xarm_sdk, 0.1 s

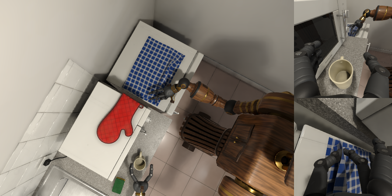R 592 -38 53, 42 67 -62, 72 17 67, 0, tips 0 -7 145, 23 78 145, 0 4 147, -23 78 145. L 485 404 218, 43 -87 -26, -90 -39 -18, 108, tips 0 63 145, 23 -62 147, 0 -62 147, -23 -61 147. Camera 616 99 1385, 4 -8 -100, -88 -48 0
right.set_servo_cartesian([592.1, -38.1, 52.7, 132.5, -24.2, 127.2])
right.set_gripper_position(0)
right.move_thumb(0.0, -6.8, 144.8)
right.move_index(23.0, 78.0, 145.5)
right.move_middle(0.0, 4.0, 147.2)
right.move_ring(-23.0, 78.1, 145.1)
left.set_servo_cartesian([484.7, 404.3, 217.9, -145.0, -71.6, -100.1])
left.set_gripper_position(725)
left.move_thumb(0.0, 63.4, 145.3)
left.move_index(23.0, -62.1, 146.8)
left.move_middle(0.0, -61.9, 146.8)
left.move_ring(-23.0, -61.4, 146.9)

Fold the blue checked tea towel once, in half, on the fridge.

right.set_servo_cartesian([592.3, -38.4, 52.9, 132.5, -24.2, 127.2])
right.move_thumb(0.0, 24.7, 123.4)
right.move_index(23.0, 77.9, 145.5)
right.move_middle(0.0, -41.0, 108.4)
right.move_ring(-23.0, 77.7, 145.3)
left.set_servo_cartesian([471.8, 444.1, 171.8, -156.8, -75.9, -79.3])
left.set_gripper_position(728)
left.move_thumb(0.0, 63.8, 145.2)
left.move_index(23.0, -62.4, 146.7)
left.move_middle(0.0, -62.0, 146.9)
left.move_ring(-23.0, -61.7, 146.8)
